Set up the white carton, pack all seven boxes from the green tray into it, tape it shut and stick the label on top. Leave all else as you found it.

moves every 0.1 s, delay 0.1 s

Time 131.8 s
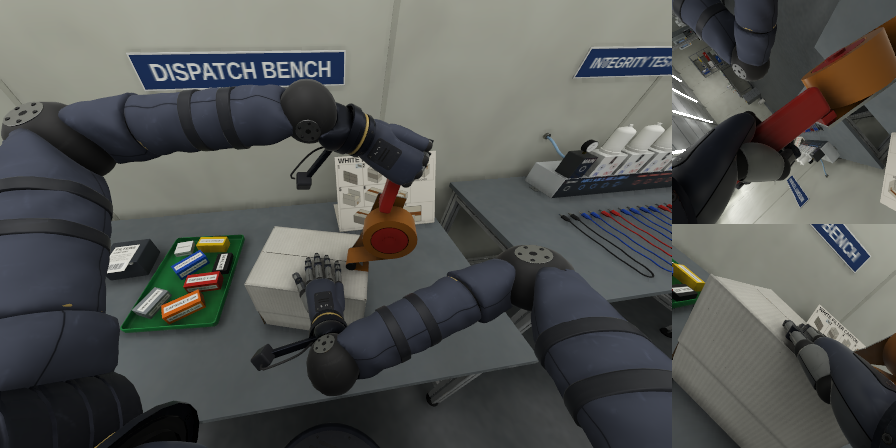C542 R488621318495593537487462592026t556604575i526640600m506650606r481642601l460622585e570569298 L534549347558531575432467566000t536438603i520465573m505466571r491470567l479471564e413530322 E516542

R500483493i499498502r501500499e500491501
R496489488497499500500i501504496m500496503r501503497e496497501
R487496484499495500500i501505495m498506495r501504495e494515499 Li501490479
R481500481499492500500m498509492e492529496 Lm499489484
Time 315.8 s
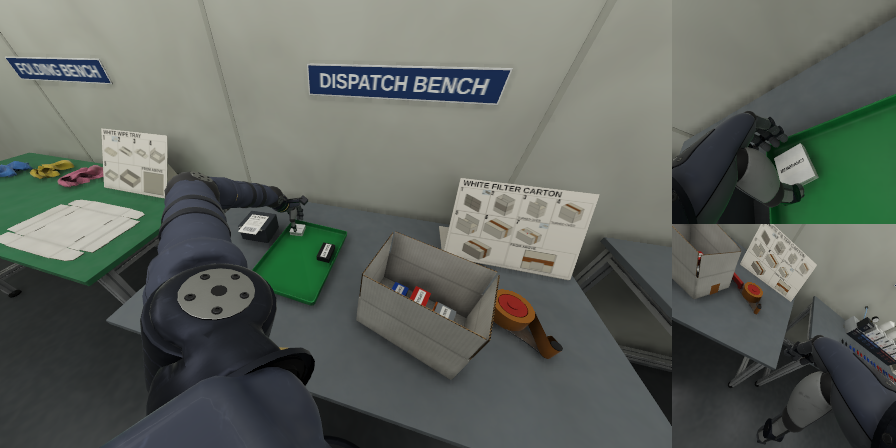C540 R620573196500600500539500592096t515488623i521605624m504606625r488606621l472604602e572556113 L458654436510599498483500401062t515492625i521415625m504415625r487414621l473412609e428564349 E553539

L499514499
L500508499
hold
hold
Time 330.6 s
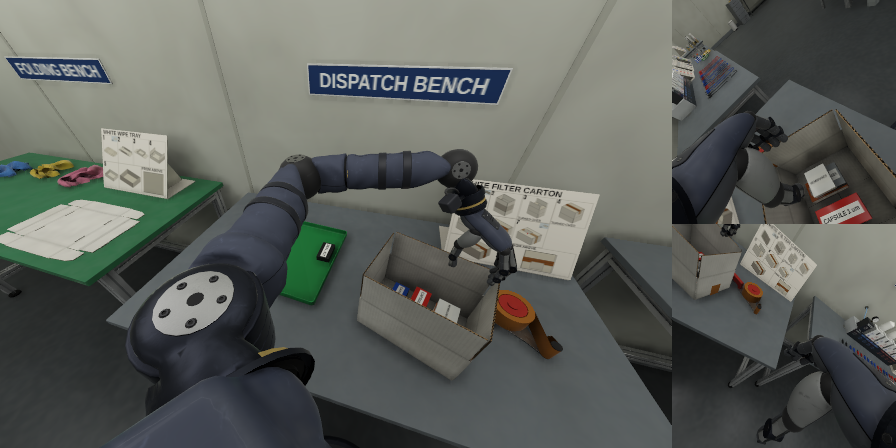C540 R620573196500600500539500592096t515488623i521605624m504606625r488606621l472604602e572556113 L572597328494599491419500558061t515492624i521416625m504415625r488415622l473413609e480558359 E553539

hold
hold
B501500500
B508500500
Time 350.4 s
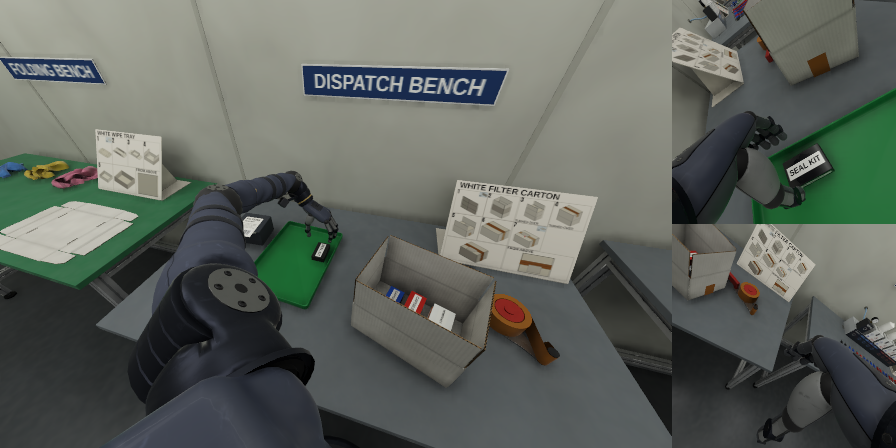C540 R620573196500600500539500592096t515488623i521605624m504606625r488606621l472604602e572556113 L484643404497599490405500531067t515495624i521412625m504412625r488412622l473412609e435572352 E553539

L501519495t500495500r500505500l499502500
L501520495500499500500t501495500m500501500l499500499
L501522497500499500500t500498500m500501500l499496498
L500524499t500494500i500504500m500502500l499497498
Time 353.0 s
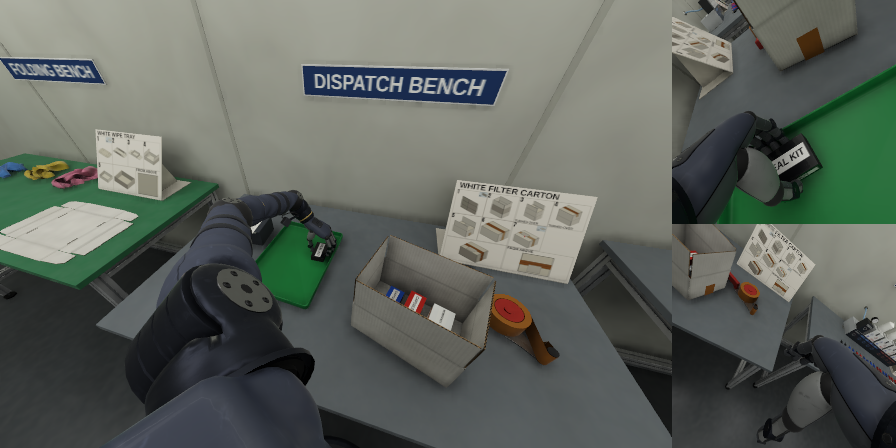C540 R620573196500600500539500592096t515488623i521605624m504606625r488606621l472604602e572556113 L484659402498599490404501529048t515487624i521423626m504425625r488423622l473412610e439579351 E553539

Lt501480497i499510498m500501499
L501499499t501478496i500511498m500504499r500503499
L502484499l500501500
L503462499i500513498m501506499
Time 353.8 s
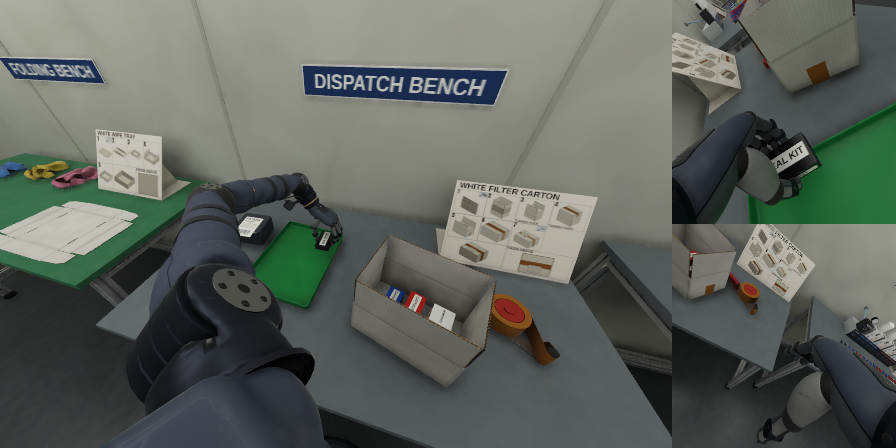C540 R620573196500600500539500592096t515488623i521605624m504606625r488606621l472604602e572556113 L492636397496600491406500533044t515484624i521424625m504424625r487425621l473413609e431568350 E553539

L531462481499505500500i499512498m500505499l500502500
L531461481500505500500
L531461479500506500500e506493504
L532461479499506499500l500502500
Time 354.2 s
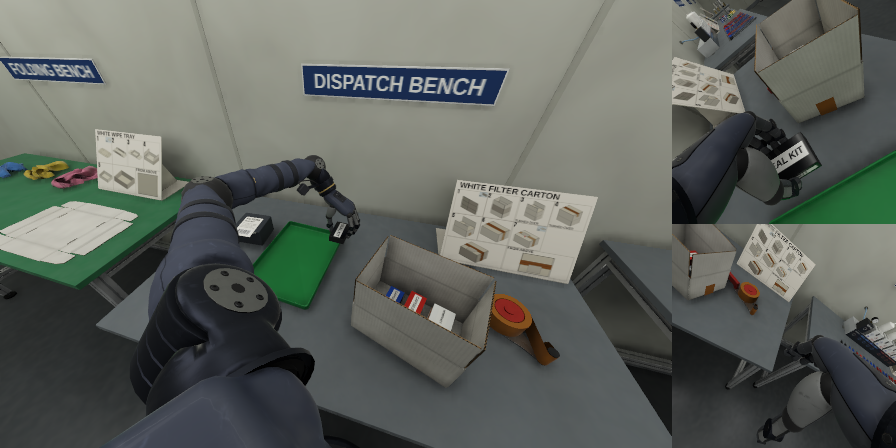C540 R620573196500600500539500592096t515488623i521605624m504606625r488606621l472604602e573556113 L506619388495599491409499541044t515483624i521424625m504424625r487425621l473415609e432565351 E553539

L532463479499505499500
L531467477500505500500
L531471475500505500500
L531476472499504500500l500501500
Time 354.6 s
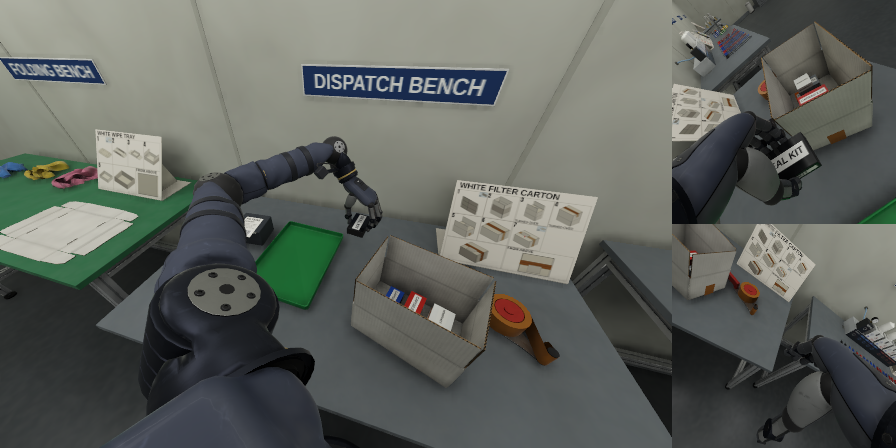C540 R620573196500600500539500592096t515488623i521605624m504606625r488606621l472604602e572556113 L520604378495599491413500549044t515484624i521424625m504424625r487425621l473416609e438565354 E553539

L531482468499503500500
L531487464500503500500
L531492461500503499500
L531497459500503499500l500501500e518502505
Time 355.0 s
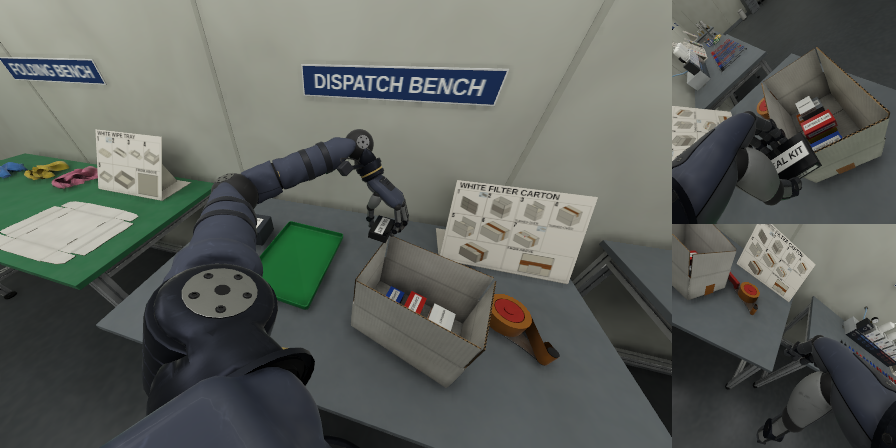C540 R620573196500600500539500592096t515488623i521605624m504606625r488606621l472604602e572556113 L534598362494599491415500553044t515484624i521424625m504424625r487425621l473417609e446567356 E553539

L531500457499503500500
L531501457499502500500
L531502456500502499500
L531502457500502499500l500501500
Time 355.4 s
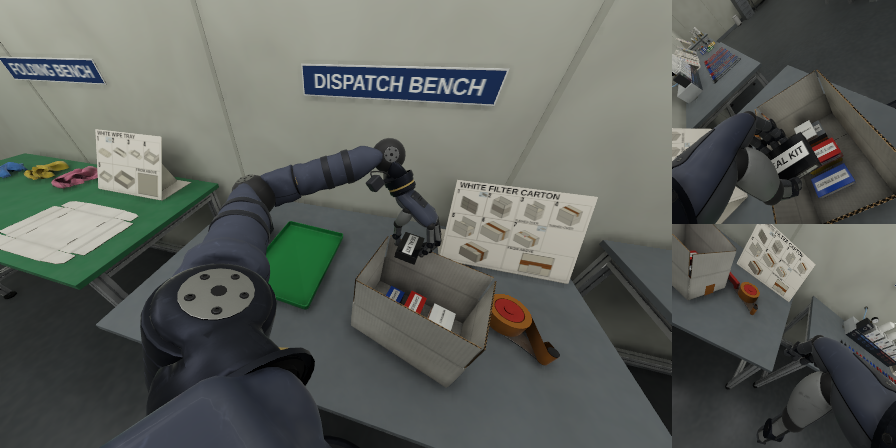C540 R620573196500600500539500592096t515488623i521605624m504606625r488606621l472604602e572556113 L548598343494599491417500556044t515484624i521424625m504424625r487425621l473418609e456569358 E553539

L521501470
L508501488500501500500
hold
hold
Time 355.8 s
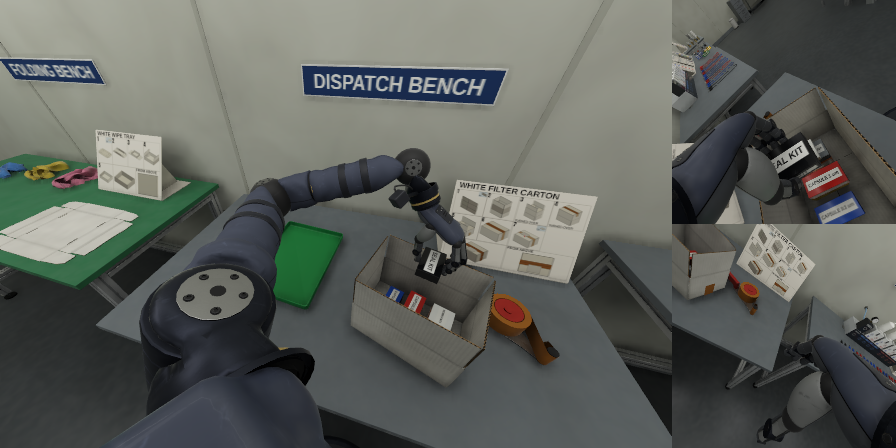C540 R620573196500600500539500592096t515488623i521605624m504606625r488606621l472604602e572556113 L553599335494599492418500557044t515484624i521424625m504424625r487425621l473419609e462571358 E553539

Ll500501500
hold
hold
Ll500502500
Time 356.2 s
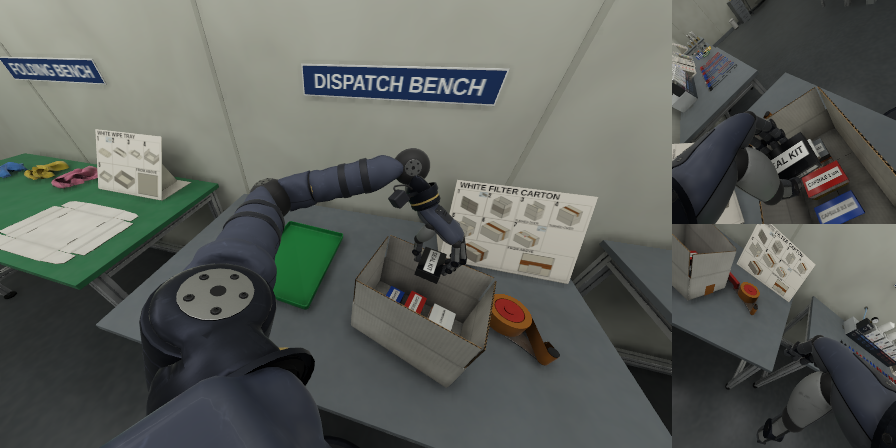C540 R620573196500600500539500592096t515488623i521605624m504606625r488606621l472604602e572556113 L553599335494599491418500557044t515484624i521424625m504424625r487425621l473421609e462571358 E553539

hold
hold
hold
Li500512498l500502500
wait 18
L500520500500501500500
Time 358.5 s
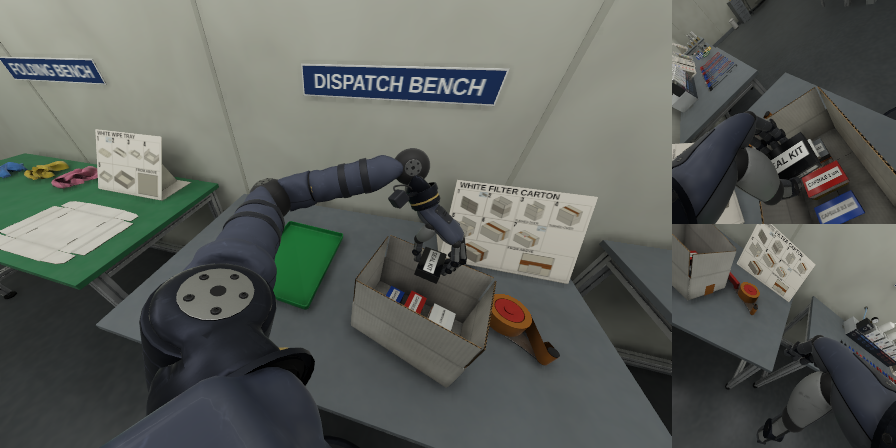C540 R620573196500600500539500592096t515488623i521605624m504606625r488606621l472604602e572556113 L553599335494599491418500557044t515484624i521424625m504424625r487425621l473423609e462571358 E553539

L501540499500502500500
L501547499500502500500e497513497
L501546500500502500500e498512497
L501546500500503500500e500515496
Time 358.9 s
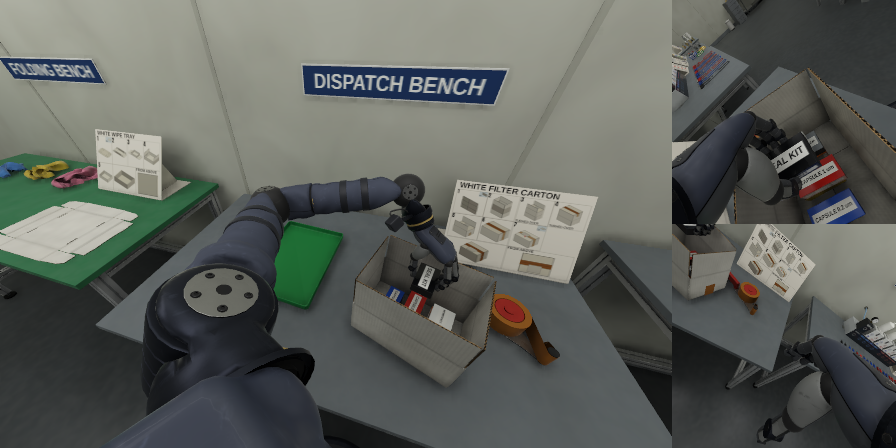C540 R620572196500600500539500592096t515488623i521605624m504606625r488606621l472604602e572556113 L554618335493599491420500560044t515484624i521424625m504424625r487425621l473423609e461577357 E553539

L501544499e501517495
L500538500t500479496r500502500l500501500e501513496
L500531500500501500500
L500521500
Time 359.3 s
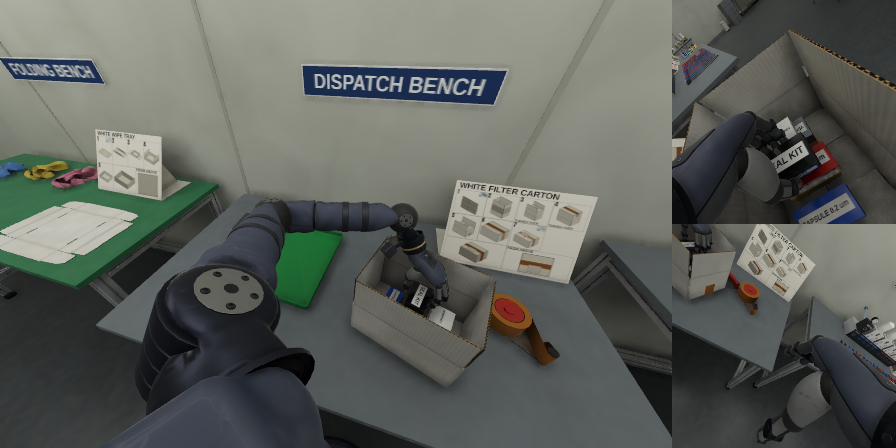C540 R620573196500600500539500592096t515488623i521605624m504606625r488606621l472604602e572556113 L554635335493599491421500562044t515483624i521424625m504424625r487425621l473424609e462583355 E553539

L500513499
L499506500
hold
hold
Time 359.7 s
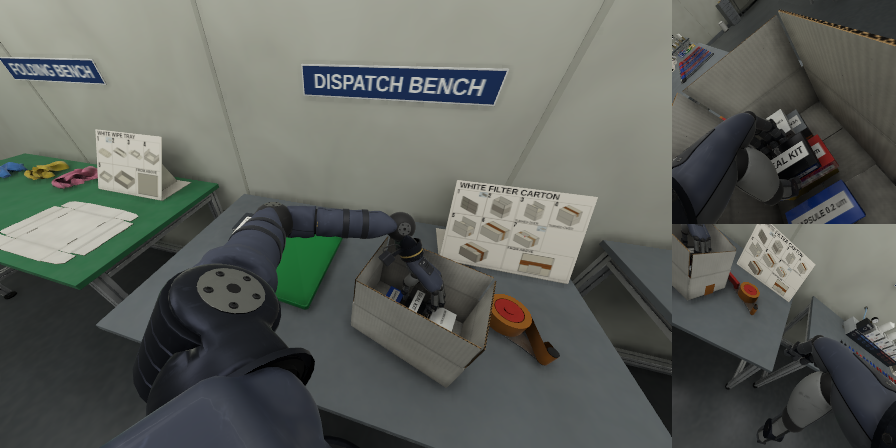C540 R620573196500600500539500592096t515488623i521605624m504606625r488606621l472604602e572556113 L554639335493599492422500562044t514483624i521424625m504424625r487425621l473424609e461584355 E553539

hold
hold
hold
L500499500
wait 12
Lt502479496l500501500
hold
hold
hold
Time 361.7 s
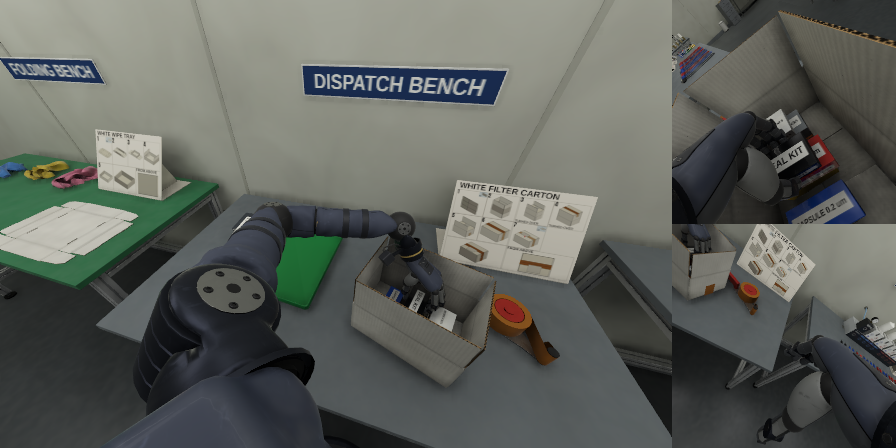C540 R620573196500600500539500592096t515488623i521605624m504606625r488606621l472604602e572556113 L554639335493599492422500562044t515483624i521424625m504424625r487425621l473425609e462584355 E553539

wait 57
Lt501484497i500509498m500504499r501502500l500501500
Lt500495500i500503500m500501500r500501500
Lt500501500i500499500m500499500r500499500l500499500
Lt500502500i500498500m500498500r500498500l500497500
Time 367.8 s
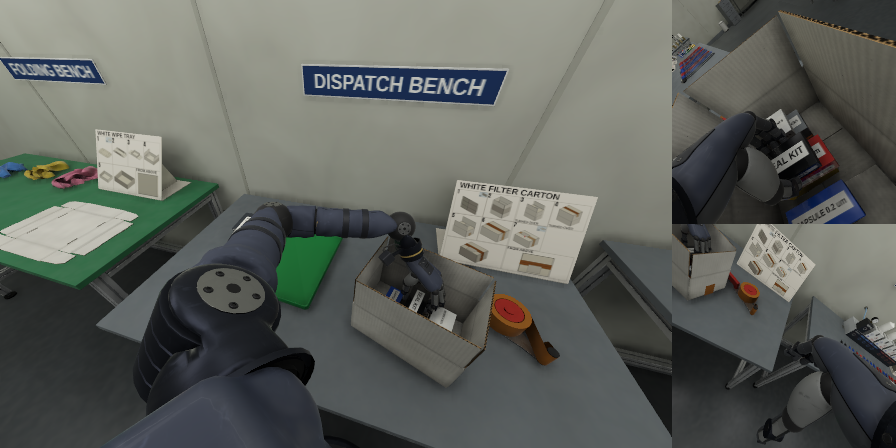C540 R620573196500600500539500592096t515488623i521605624m504606625r488606621l472604602e572556113 L554639335493599492422500562047t515485625i521423625m504423625r487424622l473425609e462584355 E553539

Lt500503500i500497500m500497500r500496500l500495500
Lt500503500i500496500m500496500r500495500l500495500
Lt500503500m500496500r500495500l500495500
Ll500496500
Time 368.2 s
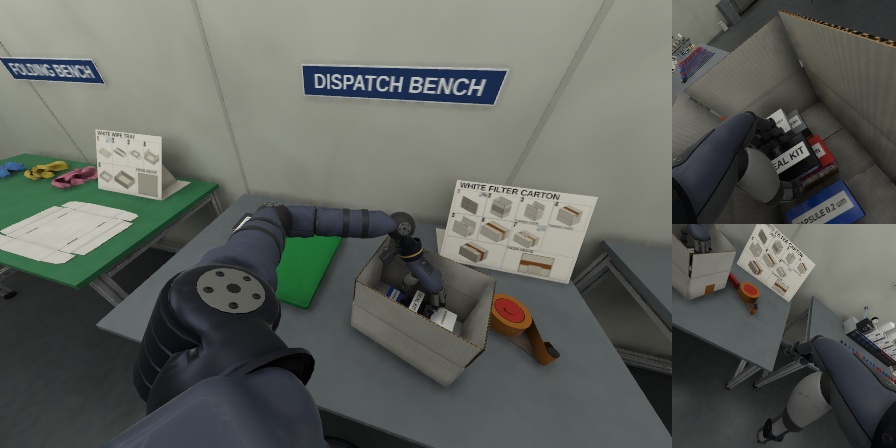C540 R620573196500600500539500592096t515488623i521605624m504606625r488606621l472604602e572556113 L554639335493599492422500562054t515488625i521419625m504419625r487419622l473419609e462584355 E553539

L500496500l500496500
L500479500
L500461500t500499500
L500454500
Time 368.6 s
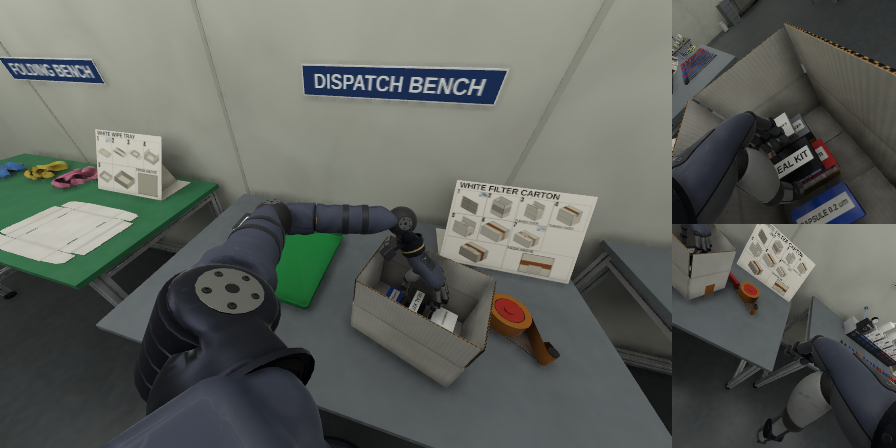C540 R620573196500600500539500592096t515488623i521605624m504606625r488606621l472604602e572556113 L554630334493599492422500562056t515489624i521418625m504418625r487418622l473415609e461581356 E553539

L500453500
L500453500500500500500
L500453500e503481505
L500453500
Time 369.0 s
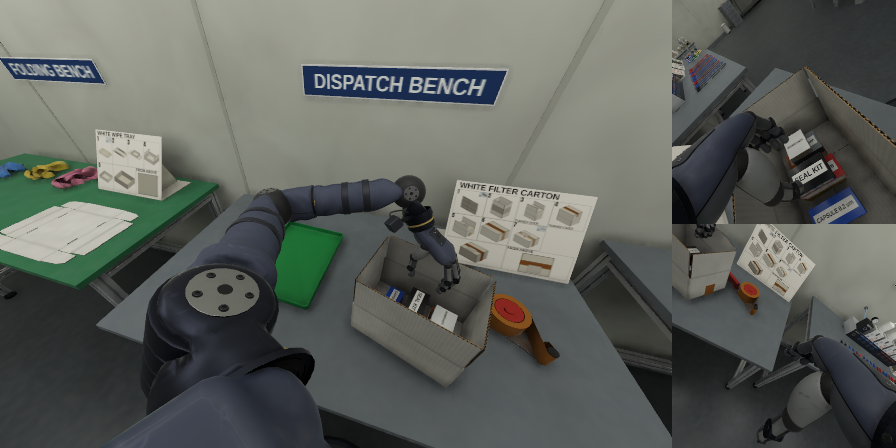C540 R620573196500600500539500592096t515488623i521605624m504606625r488606621l472604602e572556113 L554608335494599492421500562055t515488625i521418625m504418625r487418622l473415609e462574358 E553539

L500457500
L500474500
L500492500
L500499500
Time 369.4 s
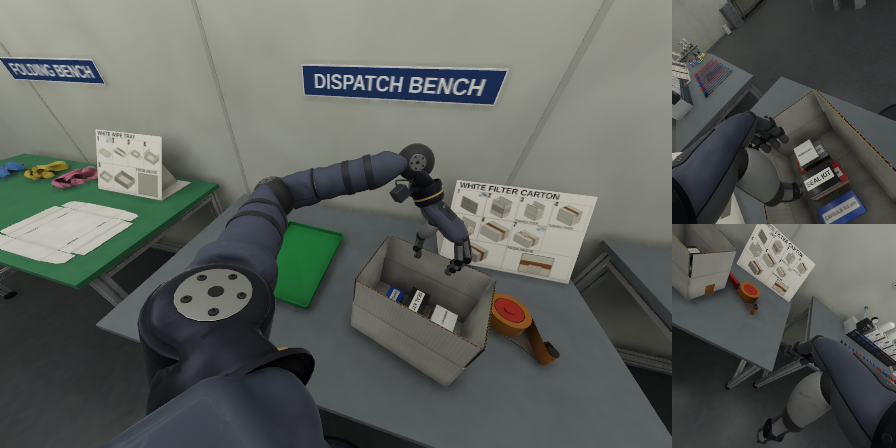C540 R620573196500600500539500592096t515488623i521605624m504606625r488606621l472604602e572556113 L554596335493599492421500562055t515488625i521418625m504418625r487418622l473415609e464570359 E553539

hold
hold
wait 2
B500500501
B497500510
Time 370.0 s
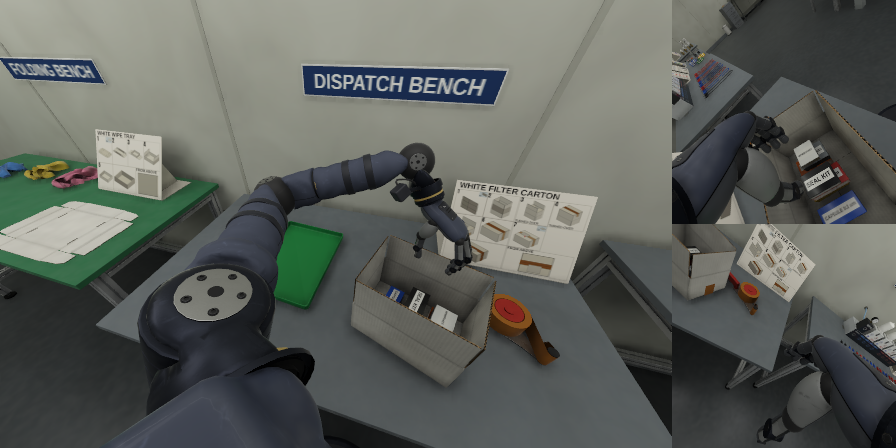C540 R620573196500600500539500592096t515488623i521605624m504606625r488606621l472604602e572556113 L554596335493599492422500562055t515488625i521418625m504418625r487418622l473415609e464570359 E553539

B492500527
L498500500 B486499544
R497498501 L496499501 B482499556
B481499561
